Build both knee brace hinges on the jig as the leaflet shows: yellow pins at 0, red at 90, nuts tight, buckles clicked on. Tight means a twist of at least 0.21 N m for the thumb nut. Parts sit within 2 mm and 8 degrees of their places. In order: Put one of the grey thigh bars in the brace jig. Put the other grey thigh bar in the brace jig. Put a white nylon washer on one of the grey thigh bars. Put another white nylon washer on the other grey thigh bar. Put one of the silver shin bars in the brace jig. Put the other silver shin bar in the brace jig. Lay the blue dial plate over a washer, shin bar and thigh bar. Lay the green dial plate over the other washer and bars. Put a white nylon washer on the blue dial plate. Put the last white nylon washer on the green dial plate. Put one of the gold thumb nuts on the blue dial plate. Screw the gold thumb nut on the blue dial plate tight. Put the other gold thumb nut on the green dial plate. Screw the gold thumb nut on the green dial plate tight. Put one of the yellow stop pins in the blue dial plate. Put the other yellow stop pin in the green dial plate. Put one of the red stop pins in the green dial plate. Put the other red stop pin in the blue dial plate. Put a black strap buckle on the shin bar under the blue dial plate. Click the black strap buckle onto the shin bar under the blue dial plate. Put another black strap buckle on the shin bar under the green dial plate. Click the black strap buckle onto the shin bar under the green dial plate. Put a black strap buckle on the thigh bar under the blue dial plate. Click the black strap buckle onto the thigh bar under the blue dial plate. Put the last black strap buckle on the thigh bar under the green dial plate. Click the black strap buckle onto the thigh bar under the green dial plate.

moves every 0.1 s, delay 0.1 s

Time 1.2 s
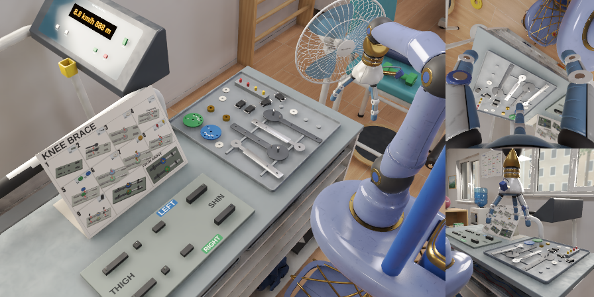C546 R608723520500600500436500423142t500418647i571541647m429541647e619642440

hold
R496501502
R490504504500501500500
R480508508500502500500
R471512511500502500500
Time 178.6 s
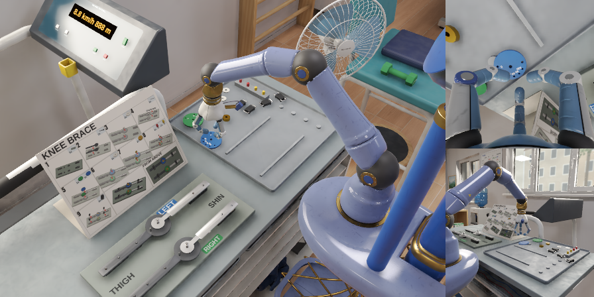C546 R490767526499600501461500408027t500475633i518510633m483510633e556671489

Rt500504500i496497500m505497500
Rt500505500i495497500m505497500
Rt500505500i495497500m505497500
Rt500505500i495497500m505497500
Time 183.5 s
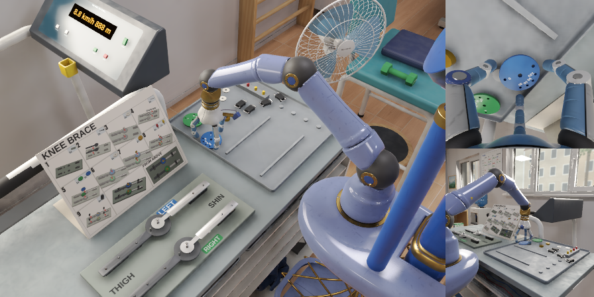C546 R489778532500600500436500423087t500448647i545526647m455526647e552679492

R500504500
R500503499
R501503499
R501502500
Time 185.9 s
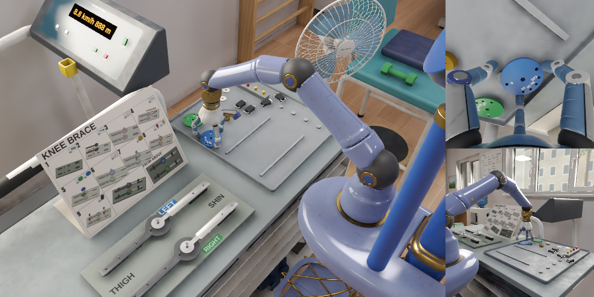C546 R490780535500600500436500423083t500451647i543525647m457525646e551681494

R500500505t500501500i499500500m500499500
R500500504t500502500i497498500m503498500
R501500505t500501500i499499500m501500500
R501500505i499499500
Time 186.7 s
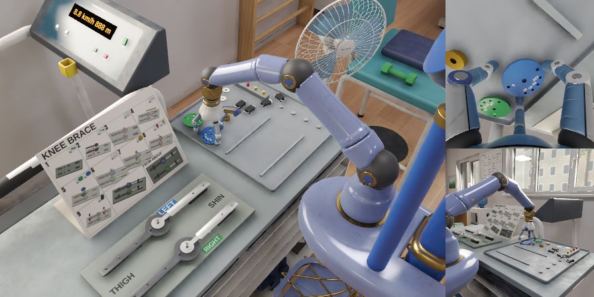C546 R490780539500600500436500423081t500452647i543524646m458524646e551684496

R501500504
R501499504
R500499505i499500500
R500500504
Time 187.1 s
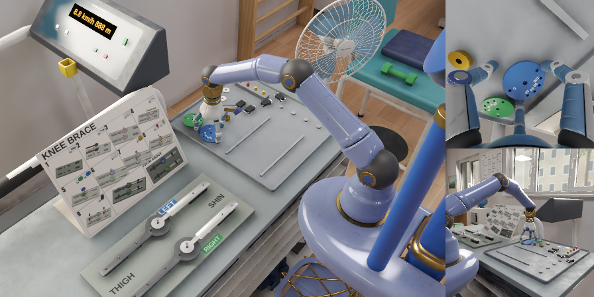C546 R490780541500600500436500423081t500452647i542524646m458524646e552684497

Ri500501500
hold
hold
Rt500496500i504502500m497502500
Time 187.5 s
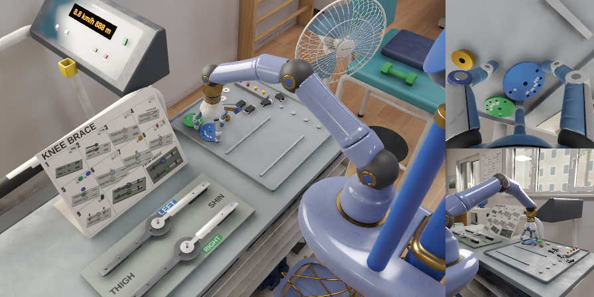C546 R490780542500600500436500423081t500452647i542525646m458524646e552685498

R499500499
R498500498
R498500497
R498500497
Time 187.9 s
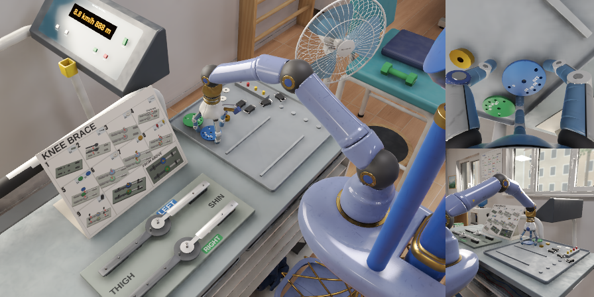C546 R490780542500600500436500423088t500448647i545526646m455526646e551685498

R498500497
R498500498
R499499498
hold
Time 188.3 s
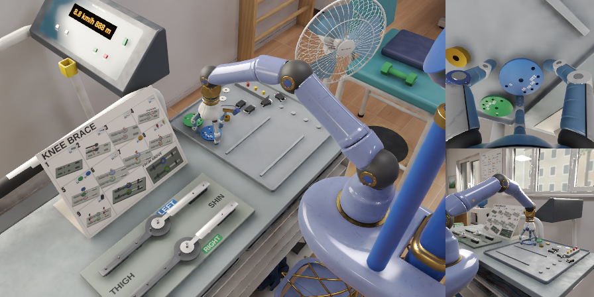C546 R489780541500600500436500423088t500448647i545526646m455526646e551685497

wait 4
R499500500
R498500499t500503500i498498500m502498500
R499500499t500505500i496497500m504497500
Rt500505500m504497500
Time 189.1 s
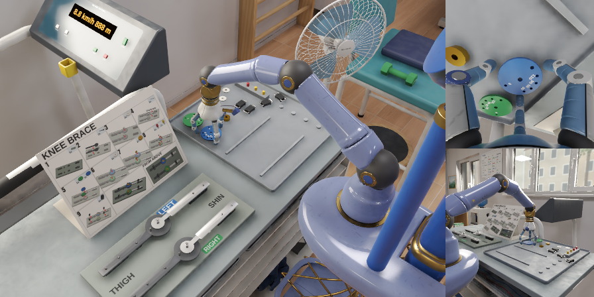C546 R489780540500600500436500423087t500448647i545526646m455526646e551685497

Rt500505500i496498500m504498500
Rt500505500i496498500m505498500
Rt500505500i496498500m504498500
Rt500501500i499500500m501500500
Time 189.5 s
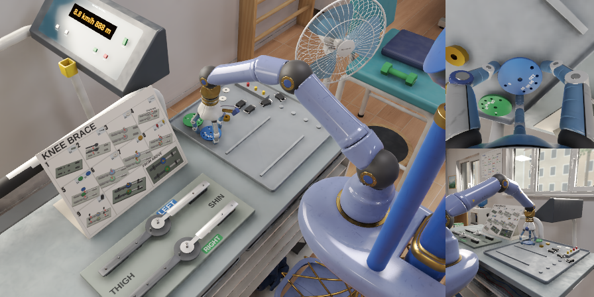C546 R489780540500600500436500423076t500455647i541523647m460523647e551685497

Rt500504499i494497499m505497499
Rt500508498i489493498m511493498
Rt500512498i485491497m515491497
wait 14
R500498500
R500496500
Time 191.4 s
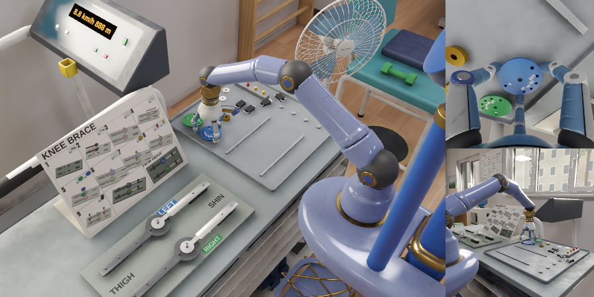C546 R489780540500600500436500423072t500457646i539523646m462522646e551685497

R500495500
R500495500
R500494500
R500493500
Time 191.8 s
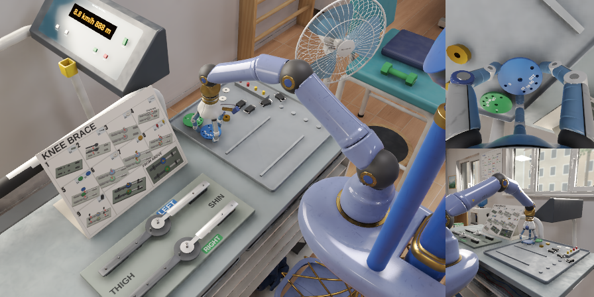C546 R489778540500600500436500423072t500457646i539523646m462522646e551684497

R500493500
R500493500
R500495500
hold
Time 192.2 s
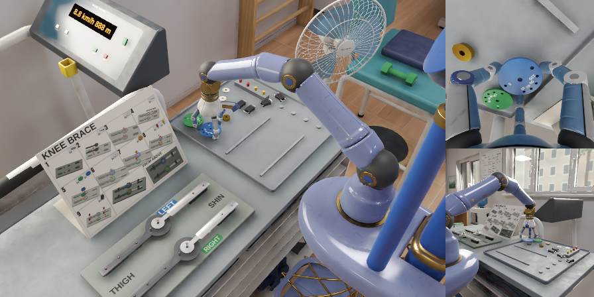C546 R489775540500600500436500423072t500457646i539523646m462522646e551683496

hold
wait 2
R501498496500501500500
R501496492500503500500
R502495487500504500500
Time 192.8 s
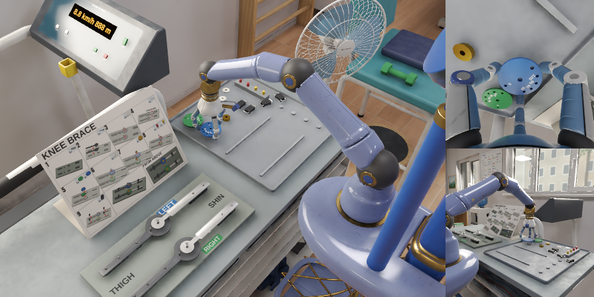C546 R489775540500600500435500424072t500457646i539523646m462522646e552682496

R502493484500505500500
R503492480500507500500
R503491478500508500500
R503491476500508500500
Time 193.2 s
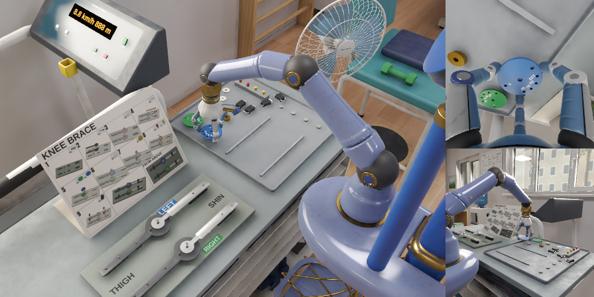C546 R490772533500600500429500429072t500457646i539523646m462522646e553677491

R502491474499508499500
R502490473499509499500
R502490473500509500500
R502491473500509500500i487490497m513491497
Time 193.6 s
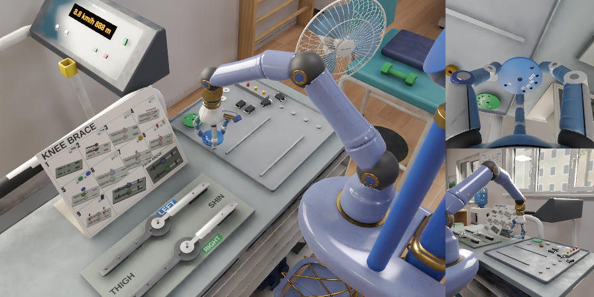C546 R491768522500600500421500439072t500456647i538523646m462522646e555670485

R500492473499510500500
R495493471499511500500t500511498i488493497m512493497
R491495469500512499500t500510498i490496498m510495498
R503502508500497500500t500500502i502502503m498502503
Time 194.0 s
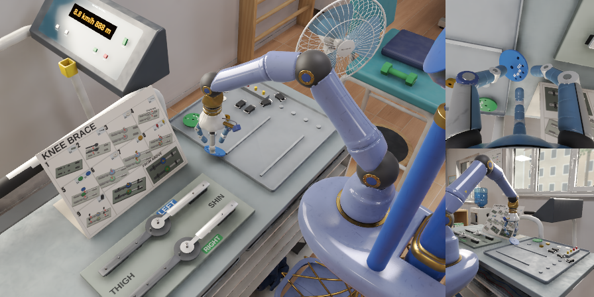C546 R491765510499600500412499452043t500468645i525513643m475514643e556664477

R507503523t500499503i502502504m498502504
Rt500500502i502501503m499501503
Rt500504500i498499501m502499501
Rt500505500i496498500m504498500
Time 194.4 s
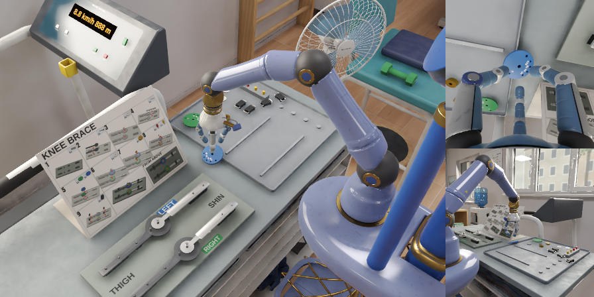C546 R491765512499600500413499450040t500471647i524514646m477514646e556665479

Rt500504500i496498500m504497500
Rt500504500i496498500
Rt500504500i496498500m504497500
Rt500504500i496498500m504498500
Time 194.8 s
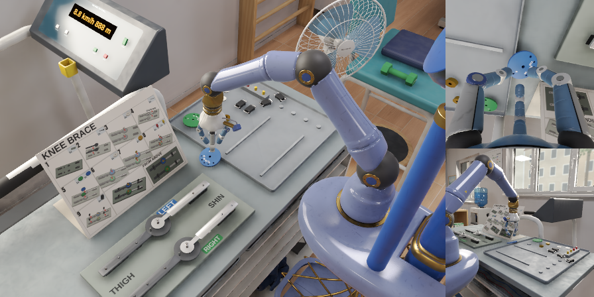C546 R491765512499600500414499450030t500477646i520512646m481511646e556665478

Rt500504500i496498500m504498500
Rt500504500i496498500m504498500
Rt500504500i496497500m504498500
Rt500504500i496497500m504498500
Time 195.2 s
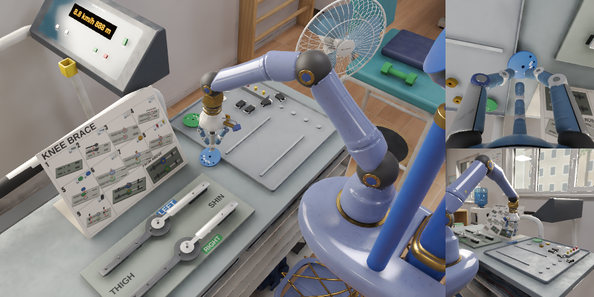C546 R491765512499600500414499450020t500482646i516509646m485509646e556665478

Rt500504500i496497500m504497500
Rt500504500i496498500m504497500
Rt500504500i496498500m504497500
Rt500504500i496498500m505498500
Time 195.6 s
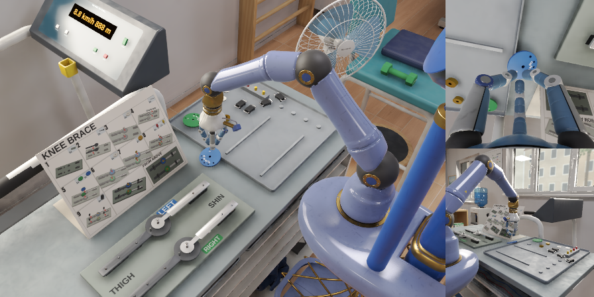C546 R491765512499600500414499450009t500487646i511506647m490506647e556665478

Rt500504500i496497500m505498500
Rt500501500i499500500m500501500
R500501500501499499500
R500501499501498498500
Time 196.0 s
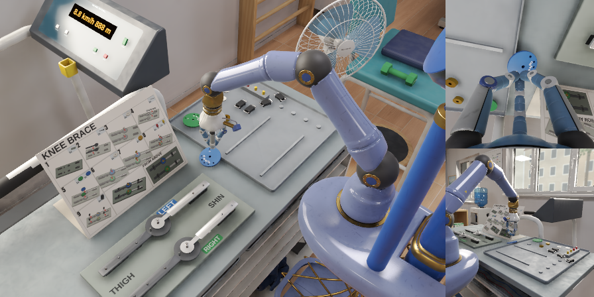C546 R491765512499600500414499450001t500491647i508504647m493504647e556665478

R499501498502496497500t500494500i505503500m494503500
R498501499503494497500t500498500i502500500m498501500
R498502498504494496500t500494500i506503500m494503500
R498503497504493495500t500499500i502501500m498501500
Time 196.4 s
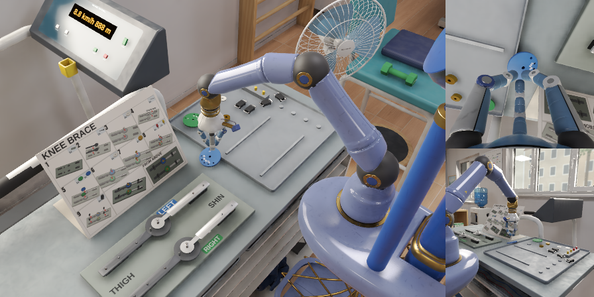C546 R491766511503600503417504445009t500487646i510506647m489506647e555666477

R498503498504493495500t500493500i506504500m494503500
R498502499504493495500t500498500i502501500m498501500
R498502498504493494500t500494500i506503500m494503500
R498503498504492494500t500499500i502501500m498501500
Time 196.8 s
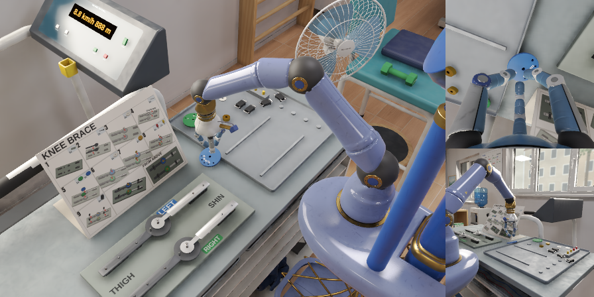C546 R490767511510599510424514437019t500482646i515509647m485509647e551668475

R498503498505492495500t500494500i506503500m494503500
R499503498505493495500t500498500i501501500m499501500
R499503498504494495500t500493500i506503500m494503500
R499504499503494496500t500490500i509505500m491505500
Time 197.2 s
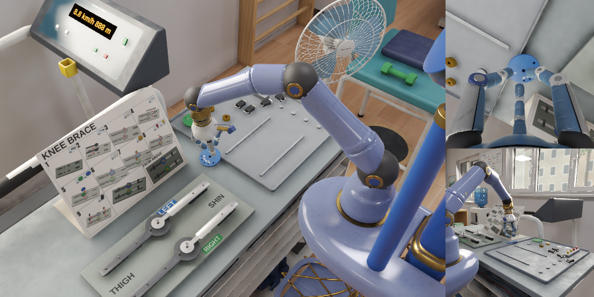C546 R489768510516597518433524430028t500478646i519511647m481511647e548670473

R499505499502496498500t500485500i513508500m487508500
R499505500501498499500t500483500i515509500m485509500
R499505501501499499500t500483500i516510500m484509500
R500506501t500483500i516509500m484509500
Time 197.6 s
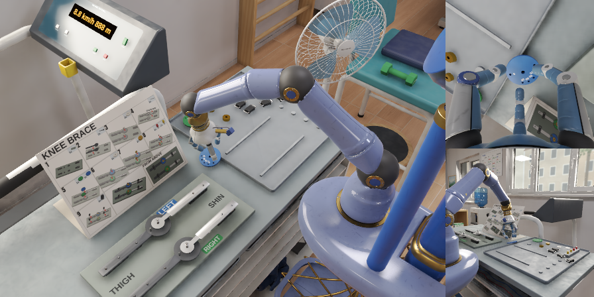C546 R489770510519596522438529427057t500463647i531518647m469518647e545672471

R500506501
R500505501
R500504501
R501504501
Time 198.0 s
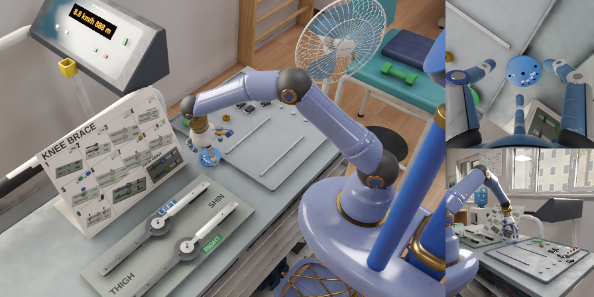C546 R489773510520595522439530427091t500446647i546526647m454526647e544674472

R501503501
hold
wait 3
R500500500
R500502500
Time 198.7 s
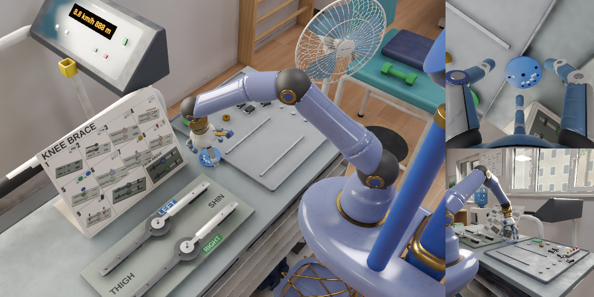C546 R489774511520595522439530427092t500446647i547527647m453527647e544674472

R500503501
R500504501
R500505502
R501505502
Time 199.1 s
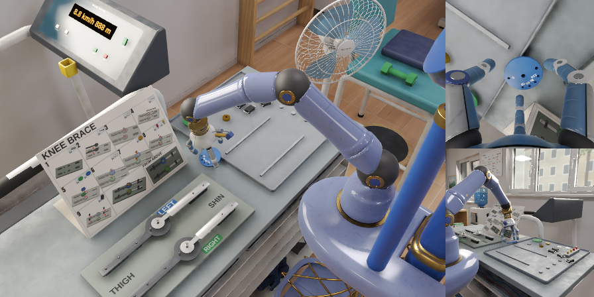C546 R489776511520595522439530427092t500446647i547527647m453527647e544675472

R501505501
R501505501
R501504501
R500504501
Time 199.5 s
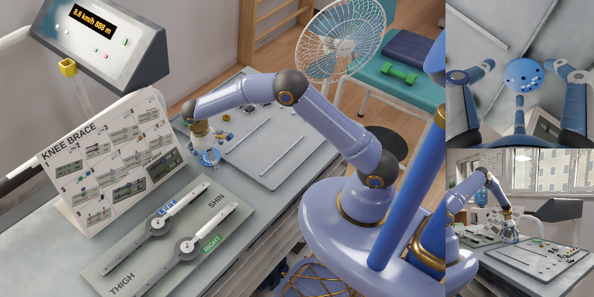C546 R489778511520595522439530427092t500446647i547527647m453527647e543676473

R500503501
R500502500
R501501500
hold
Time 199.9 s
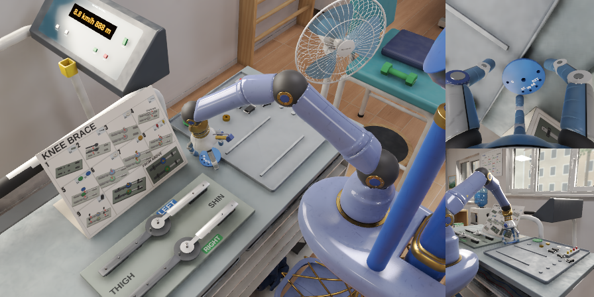C546 R489779512520595522439530427092t500446647i547527647m453527647e543676473

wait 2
Rt500504500i497498500m503498500
Rt500505500i496498500m504498500
Rt500505500i496498500
Rt500505500i496498500m504498500
Rt500505500i496498500m504498500
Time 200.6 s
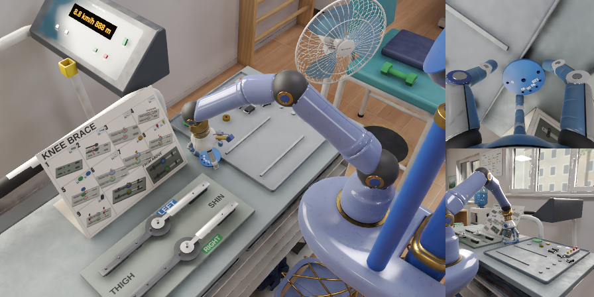C546 R489779512520595522439530427084t500450647i544525647m456525647e543676473

Rt500505500i496498500m504498500
Rt500505500i500500499m500500499
Rt500505500i500501500
Rt500505500m500501500
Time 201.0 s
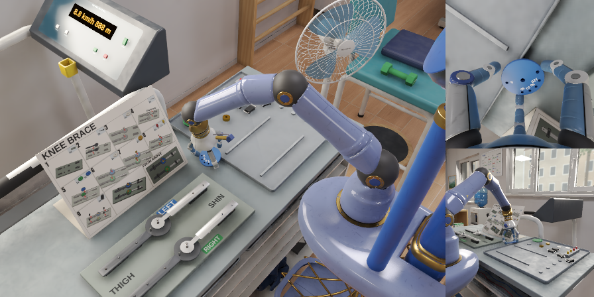C546 R489779512520595522439530427078t500456647i542524647m458524647e543676473

Rt500505500
Rt500505500
Rt500505500
Rt500501500
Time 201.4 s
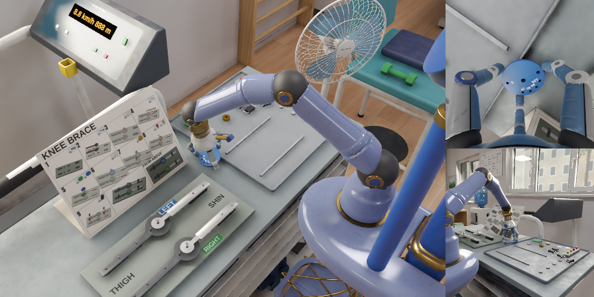C546 R489779512520595522439530427075t500462647i543525647m457525647e543676473

Rt500503499i495496499m505496499
Rt500506498i490493499m510493499
Rm510494499
Ri491495499
hold
Ri491496499
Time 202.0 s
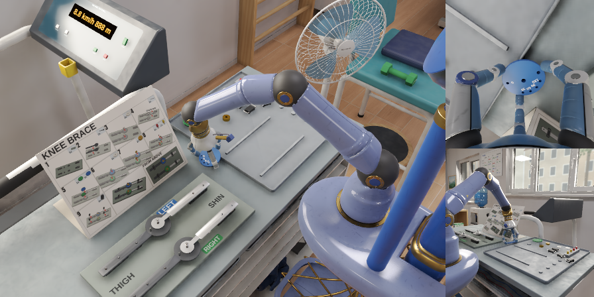C546 R489779512520595522439530427072t500464646i541524647m458524646e543676473

R500500501
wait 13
R500498500
R501497500
R501497500
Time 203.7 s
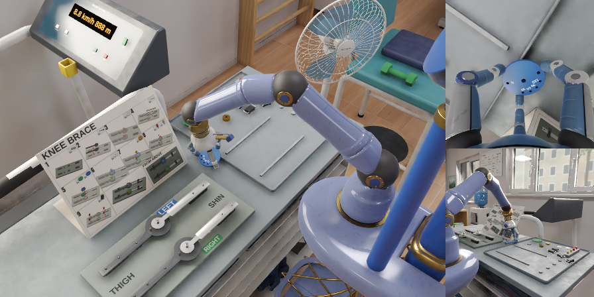C546 R489779512520595522439530427072t500464646i541524647m458524646e543676473

R500497500
Ri491496499m509497499
R500499500
hold
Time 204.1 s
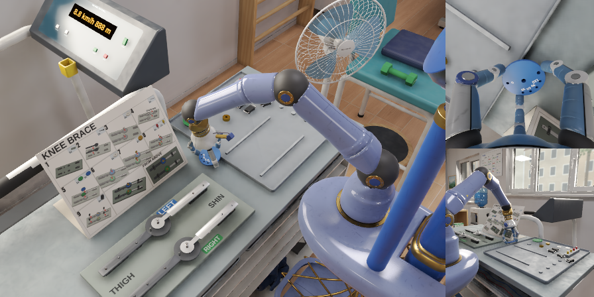C546 R489778512520595522439530427072t500464646i541524647m458524646e543676473

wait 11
Ri490497499m509496499
hold
hold
hold
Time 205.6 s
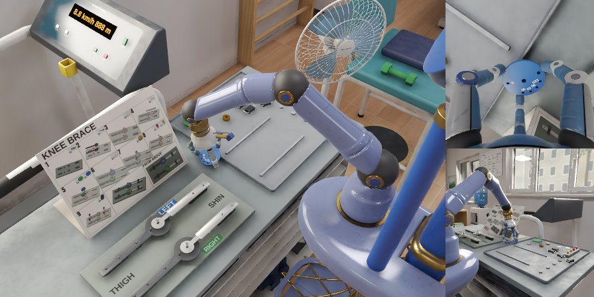C546 R489778512520595522439530427072t500464646i541525647m458525646e543676473

hold
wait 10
R500499500500502500500
R501498499500504501500
R501497499499507502500
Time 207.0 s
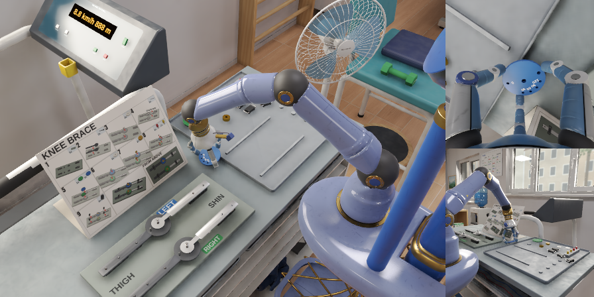C546 R489778512520596522437530428072t500464646i541525647m458525646e543676473

R501497499499510503500
R501496499499512504500
R502496498499514504500
R503496498499514504500
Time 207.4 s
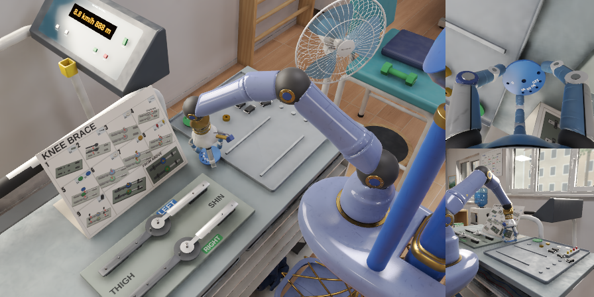C546 R490777511518597518425525439072t500464646i541525647m458525646e544675473

R503496499499514504500
R503497498498515504500
R503497497498515504500
R504498497499515504500
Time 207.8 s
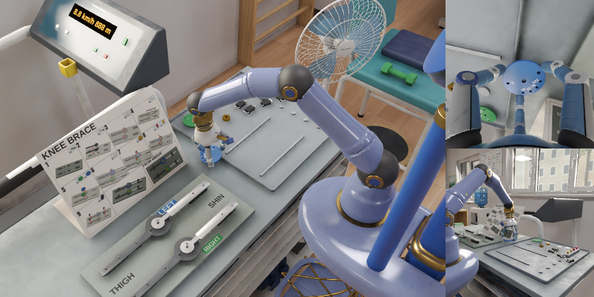C546 R491775510516598512412519457072t500464646i541525647m458525646e546673474

R505498497499515504500
R505499497499515504500
R505498497499515504500
R505499497498515504500
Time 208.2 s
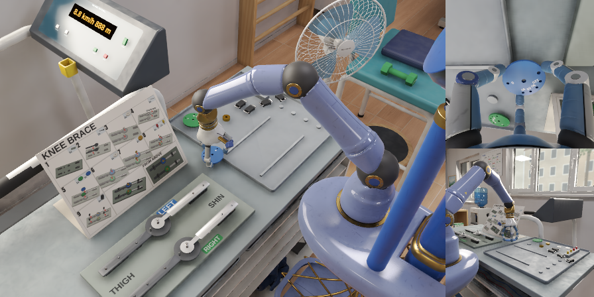C546 R493775509512599508403513478072t500464646i541525647m458524646e548670473

R505499497498515504500
R504499497499514504500
R505499496499514504500
R504499497499514504500
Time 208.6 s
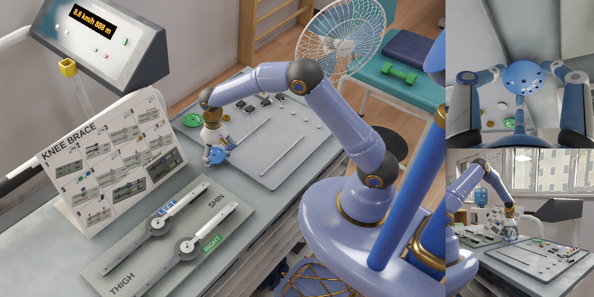C546 R496775507507600504400507500072t500464646i541525647m458524646e551667473

R504498498499514504500
R504499497499513503500
R503499497499511503500
R502499498499508502500
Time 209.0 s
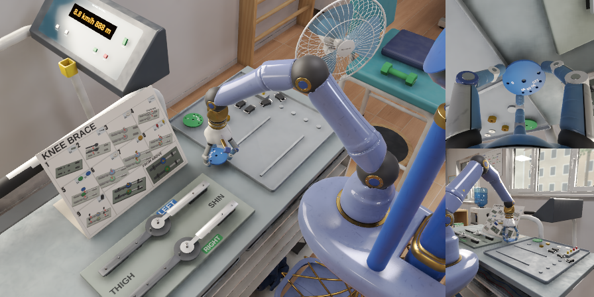C546 R497774506502600501402501520072t500464646i541525647m458524646e553664472

R502499500499505501500t500505499i491495499m510497499
R501499500500503501500
hold
hold
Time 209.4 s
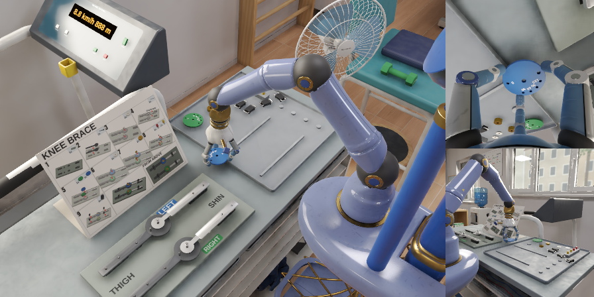C546 R498774506500600501404500527072t500464646i541524647m459525646e555663472

hold
R499499497
R498498494
R498496491
R498495488
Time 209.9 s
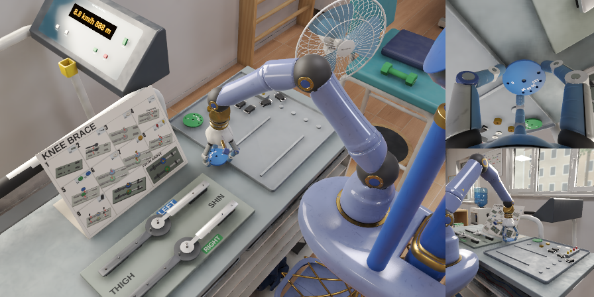C546 R497774504500600501404499527072t500464646i541524647m459525646e555663471

R496494485
R495494483
R495493481i490497499m510495499
R495492480
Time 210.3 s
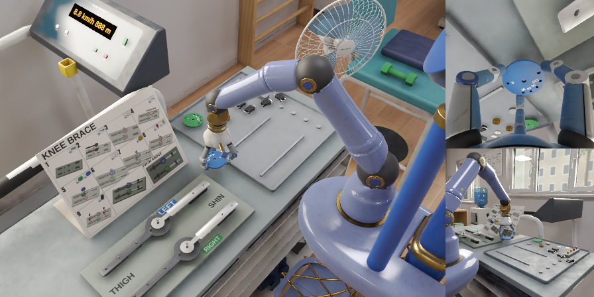C546 R496771498500600501404499527072t500464646i541524647m459525646e555661468

R494492480
R492493481500501499500
R491494480
R491495480
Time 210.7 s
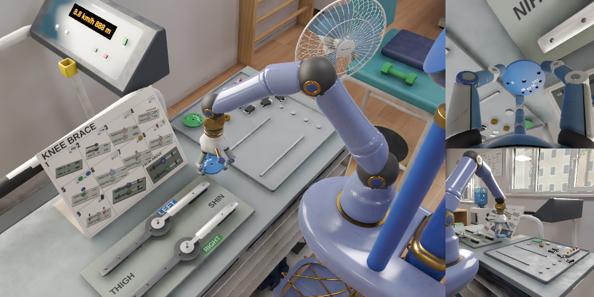C546 R493768490500600501404500528072t500464646i541525647m458525646e556660463

R489496479
R487497478
R486498478
R485499477
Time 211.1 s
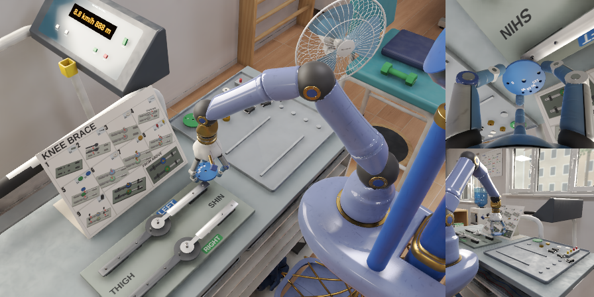C546 R488766480500600501404500528072t500464646i541525647m458525646e554661459

R484499478
R484498479
R485499479
R484499479
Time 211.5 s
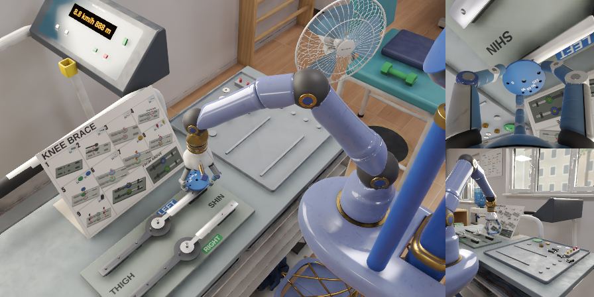C546 R482766471501600501404500528072t500464646i541525647m458525646e550663455

R484499479
R484498479
R484498479
R484498479
